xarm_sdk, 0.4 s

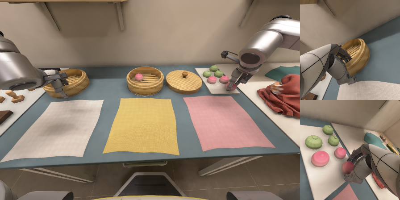R 549 -425 831, 0 0 -100, 58 -82 0, 41, tips 14 21 134, 25 79 135, 7 78 135, -11 44 64. L 501 405 842, 19 10 -98, -86 -47 -22, 55, tips 13 -15 134, 25 -86 135, 7 -87 135, -11 -87 131. Base. Head 0 46. Camera 134 0 1155, 69 0 -72, 0 -100 0
right.set_servo_cartesian([549.3, -424.9, 831.4, -180.0, 0.1, 35.1])
right.set_gripper_position(338)
right.move_thumb(13.7, 20.8, 133.9)
right.move_index(25.5, 78.5, 135.1)
right.move_middle(7.1, 78.0, 134.9)
right.move_ring(-10.6, 43.5, 64.4)
left.set_servo_cartesian([501.5, 405.2, 841.7, -167.5, 0.0, -61.2])
left.set_gripper_position(448)
left.move_thumb(12.8, -15.4, 134.0)
left.move_index(24.8, -85.9, 135.5)
left.move_middle(7.0, -86.6, 135.2)
left.move_ring(-11.0, -87.1, 131.0)
base.move(0.0, 0.0, 0.0)
head.move(0.0, 45.9)

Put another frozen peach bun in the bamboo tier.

right.set_servo_cartesian([552.6, -401.8, 878.5, -180.0, 0.1, 40.3])
right.set_gripper_position(216)
right.move_thumb(14.7, 32.3, 131.9)
right.move_index(24.7, 72.4, 134.1)
right.move_middle(7.0, 73.0, 134.0)
right.move_ring(-10.6, 44.6, 61.4)
left.set_servo_cartesian([501.3, 405.2, 841.8, -167.5, 0.0, -61.2])
left.move_thumb(12.7, -14.6, 134.1)
left.move_ring(-11.0, -87.2, 131.0)
